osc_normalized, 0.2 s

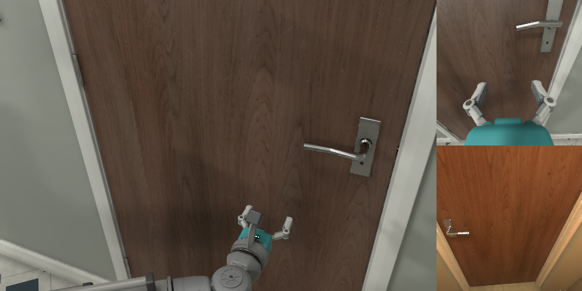R 56 844 942, -70 71 0, 71 70 0, 70. Camera 633 536 1641, -73 26 -63, 36 93 -4

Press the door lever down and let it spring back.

done
